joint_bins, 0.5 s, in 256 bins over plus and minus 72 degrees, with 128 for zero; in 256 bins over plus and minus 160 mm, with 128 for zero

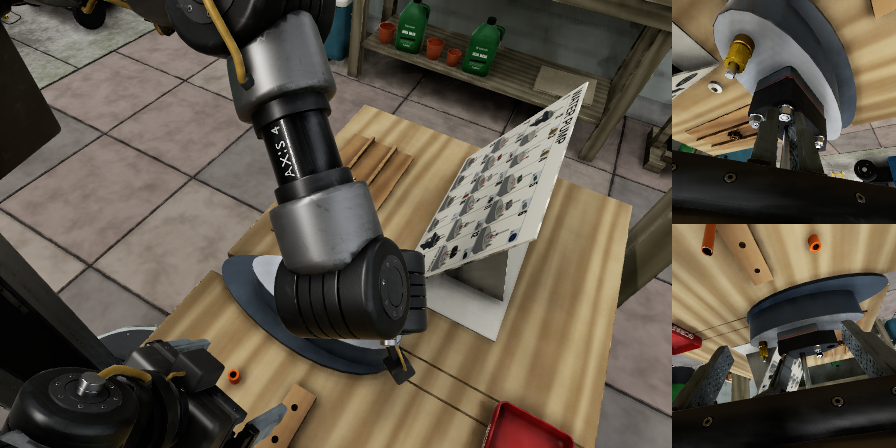R joints 61 22 -59 117 -82 -24 96, 466 -8 991, 17 56 -81, -96 29 0, 110. L joints 101 -11 -145 66 -71 41 -80, 544 159 948, -25 39 -88, -84 -54 0, 12. Torso joints 795. Base. Camera 602 -128 1468, -18 61 -77, 94 34 5

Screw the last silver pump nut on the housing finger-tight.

128 128 128 128 128 128 128 254 132 130 135 147 129 103 109 0 129 128 128 128
